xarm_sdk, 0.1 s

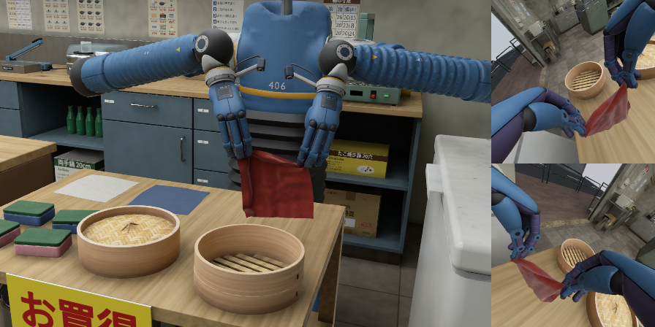R 739 92 937, -18 17 -97, 91 40 -10, 0, tips 15 36 144, 24 47 143, 6 46 143, -10 42 137. L 696 219 922, -3 -24 -97, -97 -24 9, 0, tips 15 -36 144, 23 -47 142, 6 -49 142, -10 -43 137. Camera 1719 409 1229, -91 -29 -30, -31 95 3
right.set_servo_cartesian([739.1, 91.6, 937.0, -174.2, -13.2, 112.6])
right.set_gripper_position(0)
right.move_thumb(14.9, 36.2, 143.5)
right.move_index(23.5, 47.4, 143.3)
right.move_middle(6.2, 46.1, 142.7)
right.move_ring(-10.3, 41.6, 137.4)
left.set_servo_cartesian([696.0, 218.6, 921.9, 174.5, -13.1, -74.6])
left.set_gripper_position(0)
left.move_thumb(14.5, -35.9, 143.8)
left.move_index(22.6, -47.4, 142.0)
left.move_middle(6.3, -48.6, 141.9)
left.move_ring(-10.3, -42.9, 137.1)

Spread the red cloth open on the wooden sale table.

right.set_servo_cartesian([768.5, 104.4, 926.2, -178.4, -12.7, 112.9])
right.set_gripper_position(2)
right.move_thumb(15.9, 48.0, 142.5)
right.move_index(21.2, 38.8, 139.4)
right.move_middle(6.0, 42.4, 140.9)
right.move_ring(-10.3, 42.4, 137.4)
left.set_servo_cartesian([726.7, 233.0, 903.1, 178.5, -12.8, -76.0])
left.set_gripper_position(2)
left.move_thumb(15.5, -44.3, 142.7)
left.move_index(21.6, -43.4, 140.0)
left.move_middle(6.1, -47.0, 140.8)
